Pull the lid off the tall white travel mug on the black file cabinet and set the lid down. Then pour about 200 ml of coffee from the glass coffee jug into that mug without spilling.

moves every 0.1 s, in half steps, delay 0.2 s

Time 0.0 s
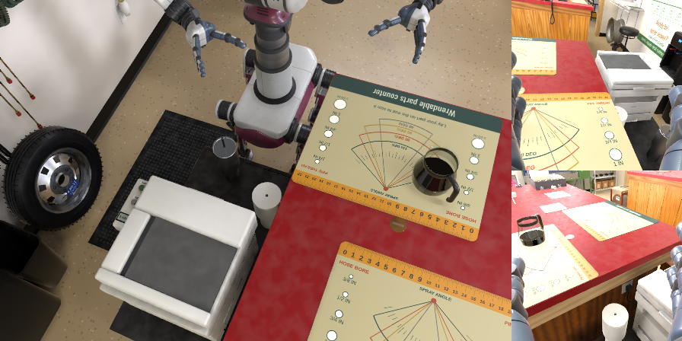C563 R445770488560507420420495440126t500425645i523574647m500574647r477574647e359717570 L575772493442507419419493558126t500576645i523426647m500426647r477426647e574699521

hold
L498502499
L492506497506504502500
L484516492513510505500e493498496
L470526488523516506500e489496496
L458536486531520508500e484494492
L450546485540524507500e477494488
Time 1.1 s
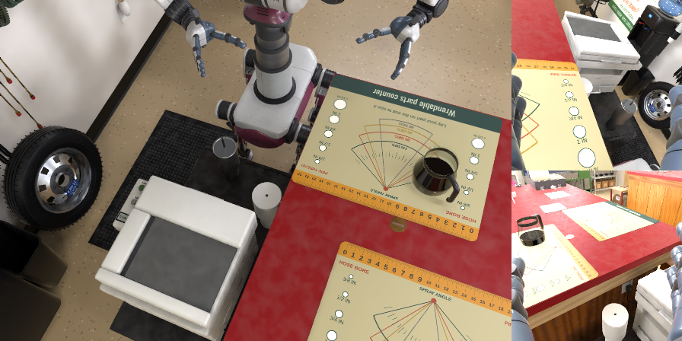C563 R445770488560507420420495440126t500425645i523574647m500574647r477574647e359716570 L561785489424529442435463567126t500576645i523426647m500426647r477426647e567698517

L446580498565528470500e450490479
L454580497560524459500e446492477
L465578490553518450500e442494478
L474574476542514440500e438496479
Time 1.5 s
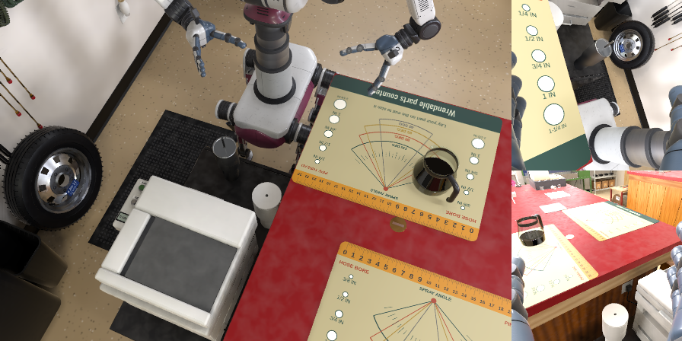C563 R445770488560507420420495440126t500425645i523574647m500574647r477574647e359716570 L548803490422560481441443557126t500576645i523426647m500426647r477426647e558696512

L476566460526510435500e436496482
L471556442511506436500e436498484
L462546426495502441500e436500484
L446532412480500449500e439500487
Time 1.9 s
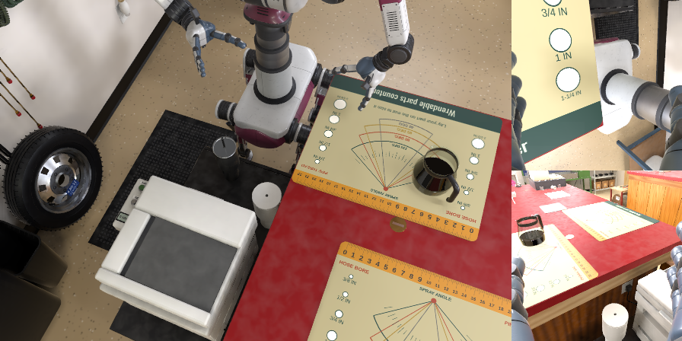C563 R445770488560507420420495440126t500425645i523574647m500574647r477574647e359716570 L543819484455589508424457550126t500576645i523426647m500426647r477426647e545696507

L425520404467498459500e442502491
L402510403460496474500e445504494
L381498410455496489500e451506496
L368488423455498502500e457504496
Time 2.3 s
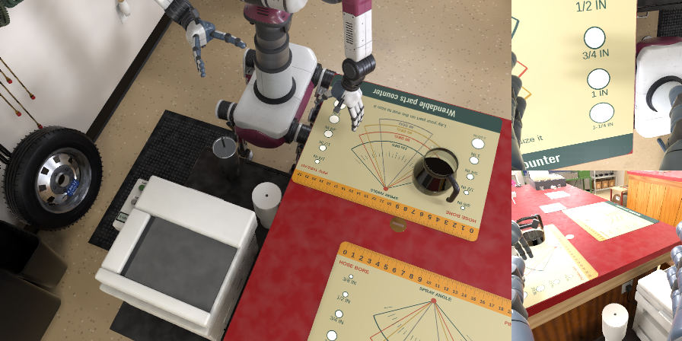C563 R445770488560507420420495440126t500425645i523574647m500574647r477574647e359716570 L530826465488599493416493553126t500576645i523426647m500426647r477426647e531697505

L360482439458500511500e463506496
L360478458462500519500e470508496
L367476474468500525500e478506497
L382474485476502528500e484506497
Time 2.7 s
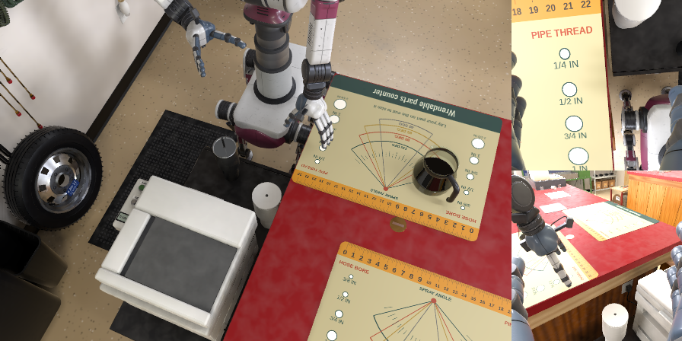C563 R445770488560507420420495440126t500425645i523574647m500574647r477574647e359716570 L501823449487592464415508552126t500576645i523426647m500426647r477426647e520699504

L405476495481502523500e489506496
L428482501487502519500e495504496
L455488502493502514500e499504496
L478494501e503502497
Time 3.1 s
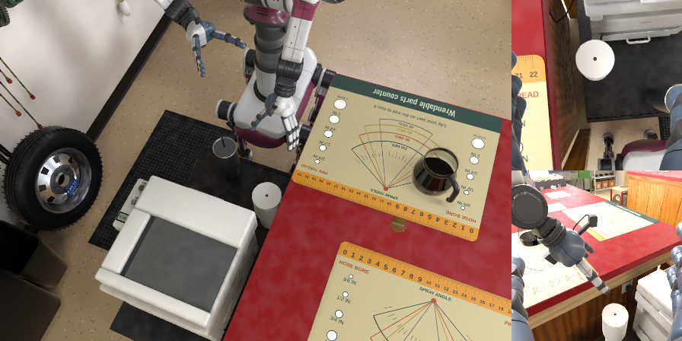C563 R445770488560507420420495440126t500425645i523574647m500574647r477574647e359716570 L477818446472581449414503552126t500576645i523426647m500426647r477426647e516700504

Le505500498
hold
hold
hold
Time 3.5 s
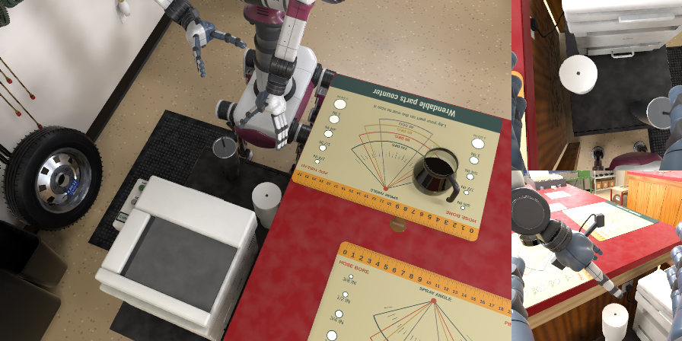C563 R445770488560507420420495440126t500425645i523574647m500574647r477574647e359716570 L472816447468579448415500552126t500576645i523426647m500426647r477426647e516700504

hold
L502500501
hold
L503500499
hold
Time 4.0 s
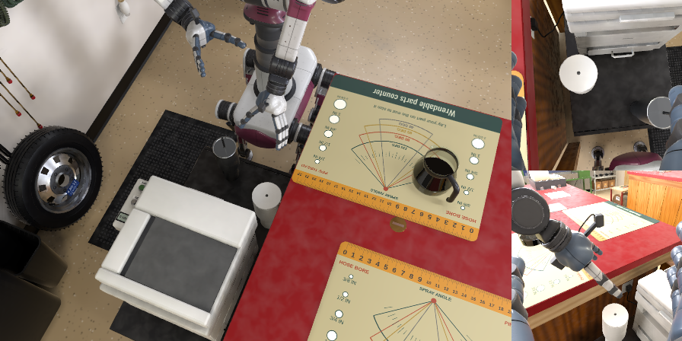C563 R445770488560507420420495440126t500425645i523574647m500574647r477574647e359717570 L473817447468579448415500552126t500576645i523426647m500426647r477426647e516700504

hold
R500502500 L500502500
R500512500e488524498 L500512500e507512492
R499530497e470560496 L498530499e514530484
R497552490503500499500e456594491 L498548499e517546476
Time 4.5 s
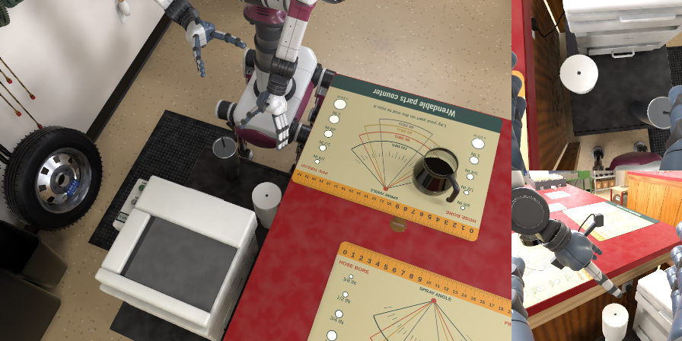C563 R445771488560507420420495440126t500425645i523574647m500574647r477574647e359718570 L473817447468579448415500552126t500576645i523426647m500426647r477426647e517701503

R493570485507500498500e465594479 L499556497e519554470
R493574485508500496500e479576474 L501552498e518550472
R494572485508500496500e486564472 L502544501500500500500e516544478
R494564485508500496500e489556475 L499534502e518538485
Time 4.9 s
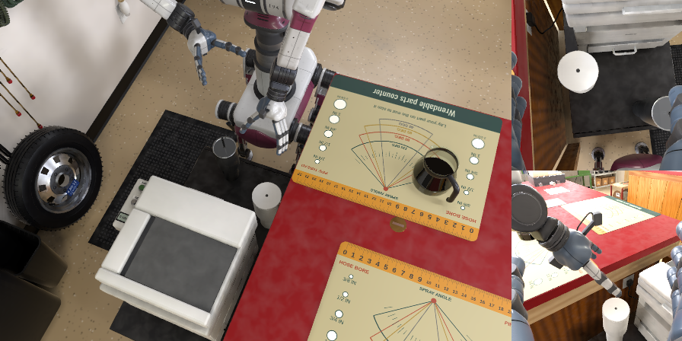C563 R444783486560509420420498440126t500425645i523574647m500574647r477574647e352736566 L473827446468579448415500552126t500576645i523426647m500426647r477426647e520711497

R494544487e493540485 L497518501e521526494
R498518495 L500502500e519510500
hold
hold
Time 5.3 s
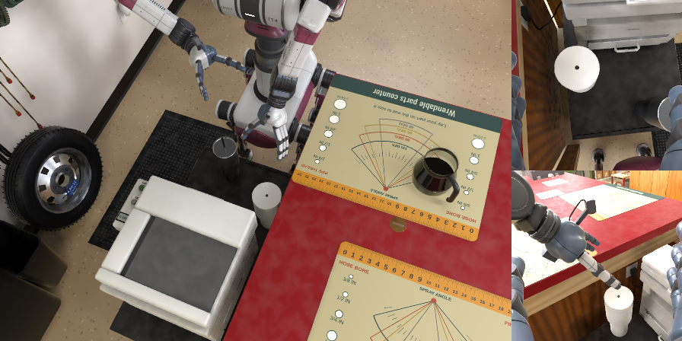C563 R443795483560511421420502440126t500425645i523574647m500574647r477574647e350745563 L473833446468579448415500552126t500576645i523426647m500426647r477426647e524717496

L499504502500500500500
L499504497
R501504498502500501500 L500506500t500495500i500505500m500505500r500505500
R499508497504500501500 L500516506497496501500
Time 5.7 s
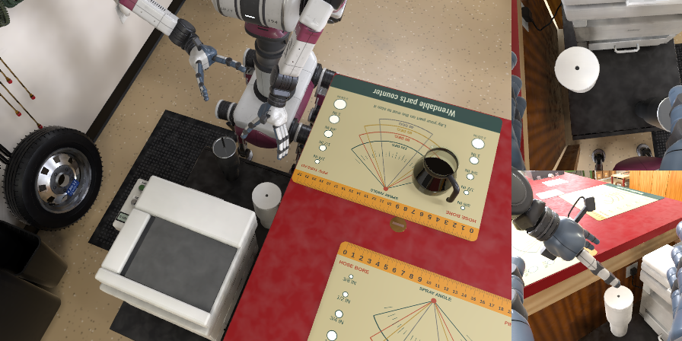C563 R443794483560511421420502440126t500425645i523574647m500574647r477574647e350745562 L473833447468579448415500552126t500576645i523426647m500426647r477426647e525717495

R496516492507500504500 L497534508496494501500t500495500i500505500m500505500r500505500
R493524485510502508500 L496552511495490502500t500496500i500504500m500504500r500504500
R491530482514504509500 L495566515492488504500t500497500i500504500m500504500r500504500
R492538480518504510500 L497580520490486503500t500497500i500503500m500503500r500503500
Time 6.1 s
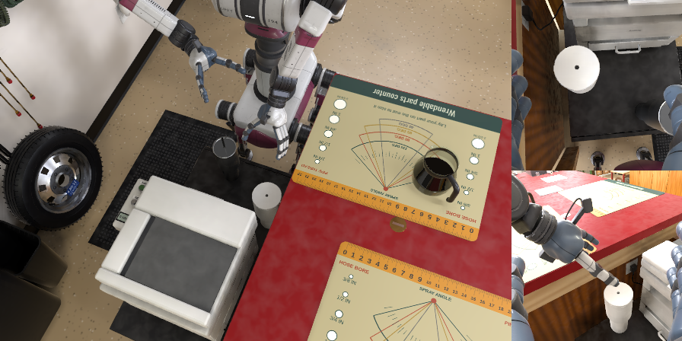C563 R443797482560515421420503440126t500425645i523574647m500574647r477574647e351743561 L472838448469578445413501550120t500570645i523432647m500432647r477432647e523722489

R488544475521504513500 L495590521490484503500t500499500i500499500m500499500r500499500
R486550472522504516500 L493594521490482505500t500495502i500503501m500503501r500503501
R486550472522504516500 L495594521490482505500t500499500i500499500m500499500r500499500e436614453
R488550473522506516500 L495592521488484504500t500495501i500503500m500503500r500503500e434616465
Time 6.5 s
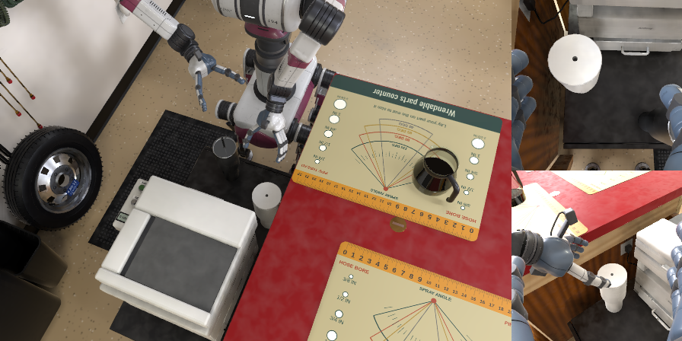C563 R440806477556530423418504443126t500425645i523574647m500574647r477574647e357739557 L472855452474573437408501540115t500567645i523434647m500434647r477434647e513742476

R486550472522506516500 L495594520488484504500t500490502i500506501m500506501r500506501e440618473
R487550470522506516500 L497594516486484504500t500501498i500500499m500500499r500500499
R489550471523506514500 L498596512484484503500t500503498
R489550471523504514500 L497596508482484504500i500497499m500497499r500497499
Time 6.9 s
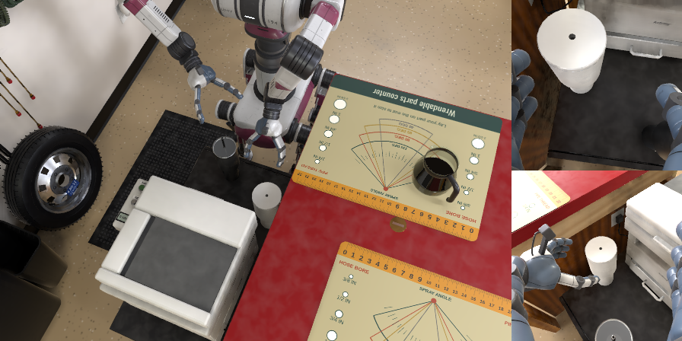C563 R437817472549548427416503446126t500425645i523574647m500574647r477574647e366733550 L471875455480567428404501528104t500561647i523439648m500439648r477439648e500767470

R488550473522504516500 L499596502482484504500
R486550472522506516500 L501596498480484504500
R487548470522506516500 L503596492478484503500
R488546473520504515500 L503594491476486502500
